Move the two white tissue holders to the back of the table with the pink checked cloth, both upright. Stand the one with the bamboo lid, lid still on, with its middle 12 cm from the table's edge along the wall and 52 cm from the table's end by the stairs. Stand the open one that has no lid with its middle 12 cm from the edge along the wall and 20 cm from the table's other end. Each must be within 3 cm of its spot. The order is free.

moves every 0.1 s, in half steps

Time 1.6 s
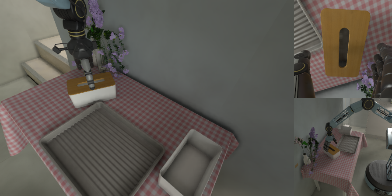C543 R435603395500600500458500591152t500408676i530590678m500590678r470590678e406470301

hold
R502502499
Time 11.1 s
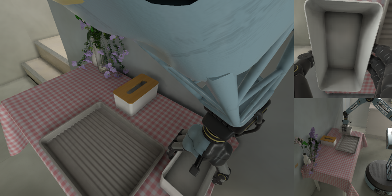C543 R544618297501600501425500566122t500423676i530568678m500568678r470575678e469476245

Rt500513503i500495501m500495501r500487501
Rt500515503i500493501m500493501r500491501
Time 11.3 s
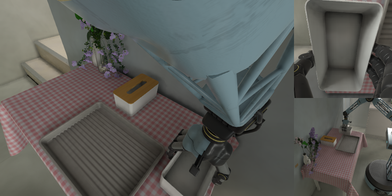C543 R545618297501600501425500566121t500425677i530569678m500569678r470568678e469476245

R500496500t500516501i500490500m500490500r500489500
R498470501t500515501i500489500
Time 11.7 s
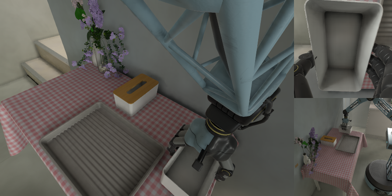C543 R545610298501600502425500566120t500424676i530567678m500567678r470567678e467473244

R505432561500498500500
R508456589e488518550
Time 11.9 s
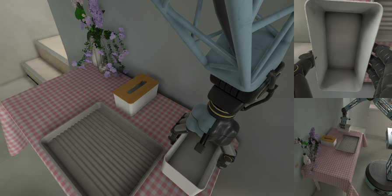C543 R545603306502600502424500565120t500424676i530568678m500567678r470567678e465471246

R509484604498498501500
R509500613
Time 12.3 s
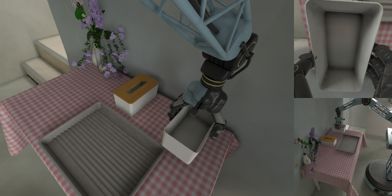C543 R547603329500600501423500564120t500425676i530568678m500567678r470567678e465483260

R510506606
R508530583
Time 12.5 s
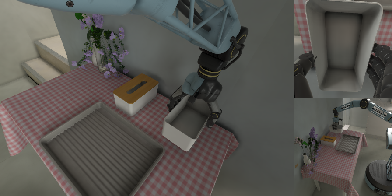C543 R548604340500600501423500563120t500425676i530568678m500567678r470567678e465493266

R505552556
R504558526
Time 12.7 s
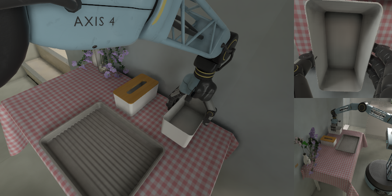C543 R549610345500600501423500563120t500425676i530568678m500567678r470567678e466502271

R501548508
R500526500
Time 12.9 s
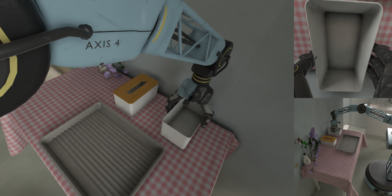C543 R549615345501600501423500563120t500425676i530568678m500567678r470567678e466507272

hold
hold
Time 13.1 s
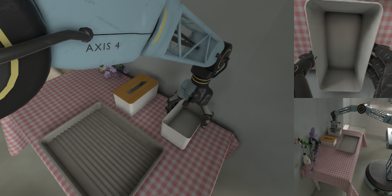C543 R549615346501600501423500563120t500425676i530568678m500567678r470567678e466507272

R499498498
R499500498
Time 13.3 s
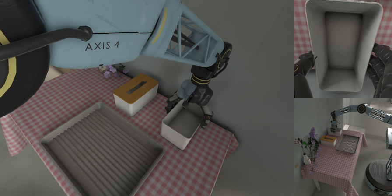C543 R549615345501600501423500563120t500425676i530568678m500567678r470567678e466507272

R500506500
R500512500
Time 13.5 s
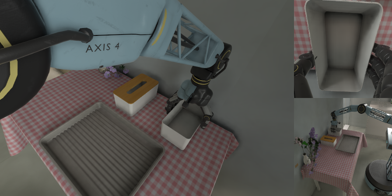C543 R549616345501600501423500563120t500425676i530568678m500567678r470567678e466507272

R500514500
R500512500t500512502i500493501m500493501r500493501
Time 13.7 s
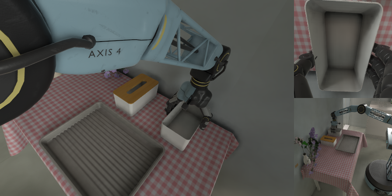C543 R549618345501600501423500563120t500425676i530568678m500567678r470567678e466508272

Rt500504501i500498500m500498500r500498500
Rt500499500i500501500m500501500r500501500
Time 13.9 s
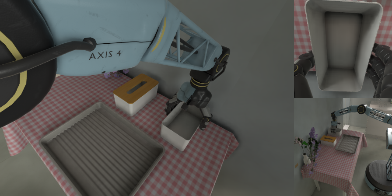C543 R549619345501600501423500563123t500423676i530569678m500569678r470569678e466509272

hold
Rt500499500i500501500m500501500r500501500
Ri500501500m500501500
Rt500497500i500503500m500503500r500503500
Rt500494500i500507500m500508500r500508500
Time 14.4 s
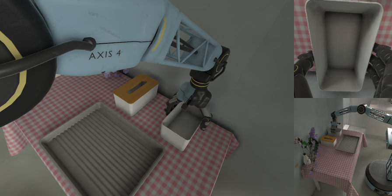C543 R549619345501600501423500563127t500421675i530571678m500571678r470571678e466509272

Rt500493500i500510500m500510500r500510500
Rt500492500i500511500m500510500r500510500
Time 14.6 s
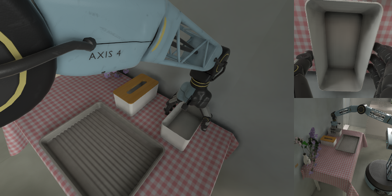C543 R549619345501600501423500563139t500416675i530578678m500578678r470578678e466509272

R499488498t500494501i500508500m500508500r500508500
R499462498t500495502i500511500m500511500r500510501
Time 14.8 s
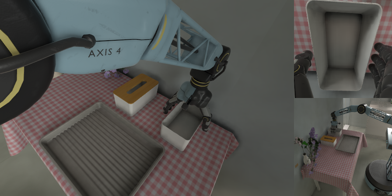C543 R549617345501600501423500563149t500412676i530584678m500584678r470584678e466508272

R499432498r500508500
R496408495t500496500
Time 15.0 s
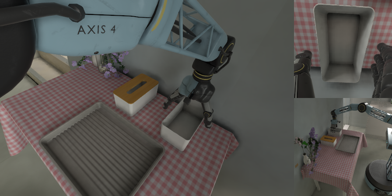C543 R549609345501600502423500563152t500409677i530591678m500591678r470590678e466504271

R488400486r500501500
R475406469e489402457
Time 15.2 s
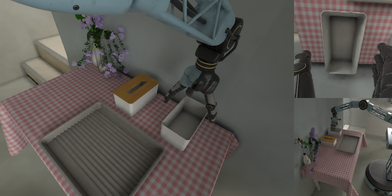C543 R547598343502600502423500563152t500407676i530591678m500591678r470591678e464495269

R459422452e486390443
R450442440
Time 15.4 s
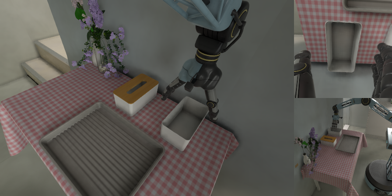C543 R543590337502600502423500563152t500407676i530591678m500591678r470591678e463483263

R448458439
R458472448
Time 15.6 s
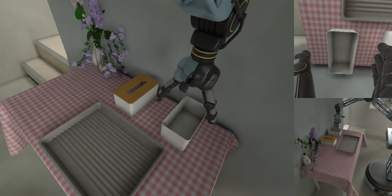C543 R537586331502600502423500563152t500407676i530591678m500591678r470591678e459472258

R471482464
R486494482
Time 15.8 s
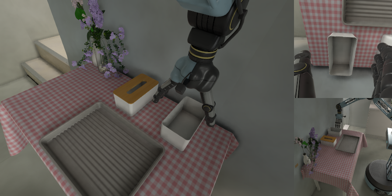C543 R534585328502600502423500563152t500407676i530591678m500591678r470591678e457466255

hold
hold
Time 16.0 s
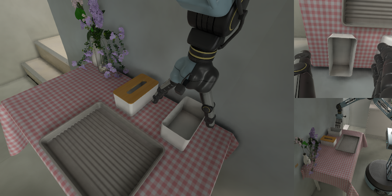C543 R534585328501600502423500563152t500407676i530591678m500591678r470591678e457466254

hold
hold
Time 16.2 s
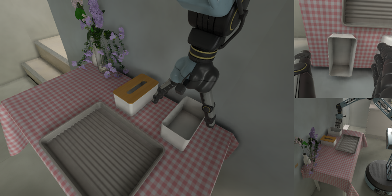C543 R534585328501600502423500563152t500407676i530591678m500591678r470591678e457466254

hold
hold
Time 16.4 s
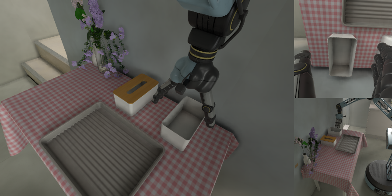C543 R535585328501600502423500563152t500407676i530591678m500591678r470591678e457466254

hold
hold
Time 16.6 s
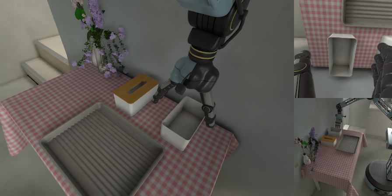C543 R534585328501600502423500563152t500407676i530591678m500591678r470591678e457466254

hold
hold
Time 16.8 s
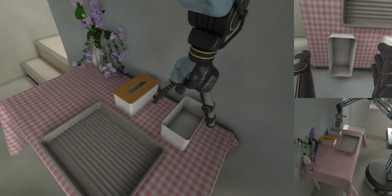C543 R534585328501600502423500563152t500407676i530591678m500591678r470591678e457466254

done
